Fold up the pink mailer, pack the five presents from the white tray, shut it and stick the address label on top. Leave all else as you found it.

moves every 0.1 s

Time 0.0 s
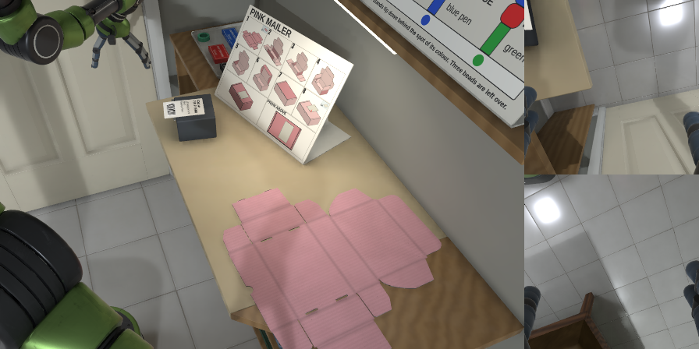C545 R496699278500600500600500508126t500425646i512574647m488574647e445603314 L402700560500600500400500492126t500575645i512426647m488426647e382636484

R498499501t500501500i500499500m500499500 L499500500t500499500i500501500m500501500
R504500510502496498500t500509500i500491500m500491500 L517500495500505498500t500491500i500509500m500509500
R513501525505490495500t500512500i500488500m500488500 L545502487499512495500t500488500i500512500m500512500
R522503539507484492500t500511500i500489500m500489500 L570503478498519493500t500489500i500511500m500511500
R527505547509480491500t500510499i500490499m500490499 L584505473498523492500t500489500i500511500m500511500
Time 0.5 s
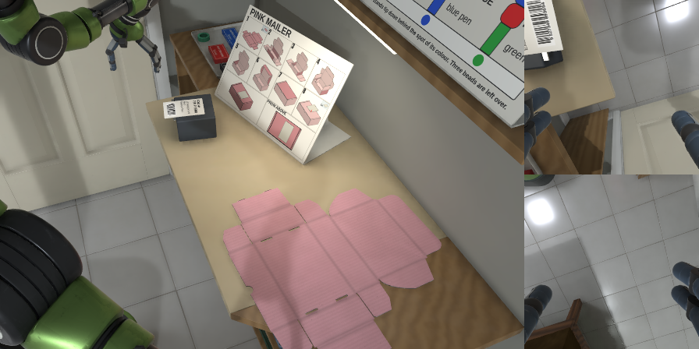C545 R501700286505600505598494518107t500437646i512561647m488561647e444607318 L416700556504600499400504505108t500563646i512438647m488438647e385636483

R528506549509478490500t500511500i500489500m500489500 L587505467497524491500t500489500i500511500m500511500
R528505549509478490500t500511500i500489500m500489500 L585506461497525491500t500489500i500511500m500511500
R525504550509478490500t500512500i500488500m500488500 L582505454496524490500t500489500i500511500m500511500
R523502550509478490500t500511500i500489500m500489500 L579505447496524491500t500489500i500511500m500511500
R519502552509478491500t500511500i500489500m500489500 L575504441496523491500t500489500i500511500m500511500
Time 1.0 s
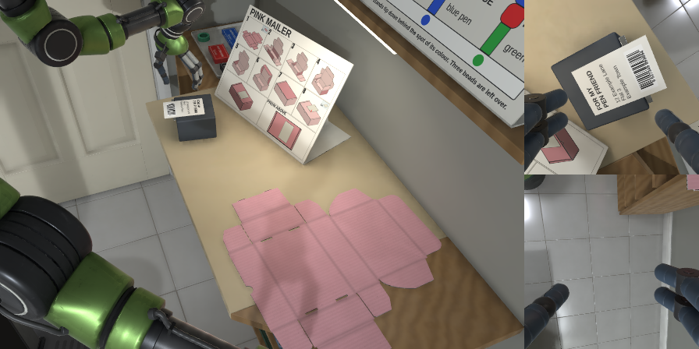C545 R511702306513597520587479545074t500454646i512545647m488545647e443612327 L451703540514599492408516537075t500547646i512454647m488454647e394635481

R518500552509477491500t500506500i500495500m500495500 L572505436495523491500t500489500i500511500m500511500
R516500553508477491500t500509499i500493499m500493499 L568504432495523491500t500489500i500512500m500512500
R515498552508477491500t500503500i500496500m500496500 L564502429495523491500t500488500i500512500m500512500
R512498552508477491500t500504500i500497500m500497500 L559500425494522492500t500488500i500512500m500512500
R509497551508477491500t500516497i500487498m500487498 L554499421494522492500t500487500i500513500m500513500
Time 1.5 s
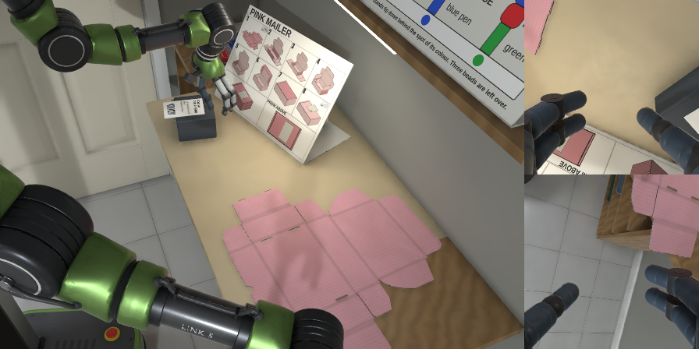C545 R518702327515592536566464566059t500462646i512538647m488538647e440616335 L478704513520596481426528561042t500530646i512471647m488471647e402633475

R506496551507477491500t500501500i500499500m500499500 L549499420493521493500t500487500i500513500m500513500
R504496551507477491500t500510498i500491499m500491499 L544498419493521493500t500487500i500513500m500513500
R502495552507477491500t500493501i500504501m500504501 L539497420493520494500t500490500
R501496551506477491500 L532498422494519494500t500490496i500508497m500508497
R499495550506477491500 L527498424494517495500t500496499i500504499m500504499
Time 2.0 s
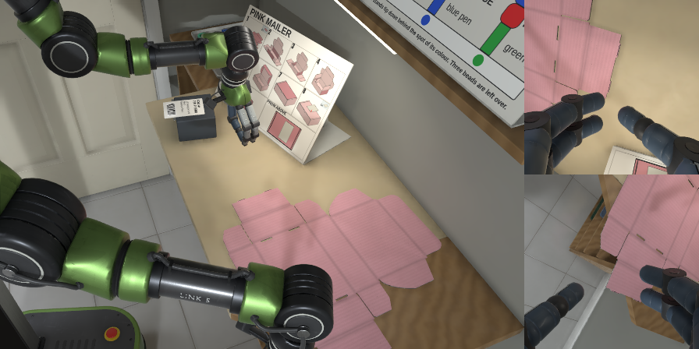C545 R519701348512587548537451579052t500465645i512534646m488534646e436621342 L495704482521592467448539576010t500513644i512486646m488486646e409632468

R497495550506477491500i500503500m500503500 L521498427494516495500t500492497i500507498m500507498
R496494547505478492500 L517499432494514496500t500483492i500514495m500514495
R495495543505479493500 L514499438495513496500t500499500i500501500m500501500
R496495533504484494500 L510499453496510497500t500492497i500507498m500507498
R497497520 L506499472t500508505i500495503m500495503
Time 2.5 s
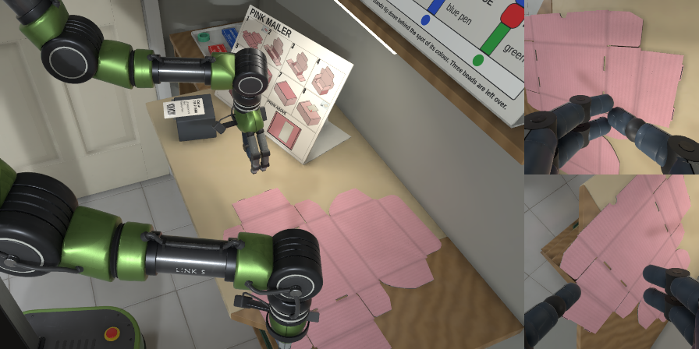C545 R518699365505582556510443582056t500463645i512536646m488536646e432624348 L502703457518589458464546581000t500504642i512494644m488494644e413630461

Lt500498499i500503499m500503499
L500499496t500508503i500495502m500495502
L499499499t500505502
Lt500506503
hold
hold
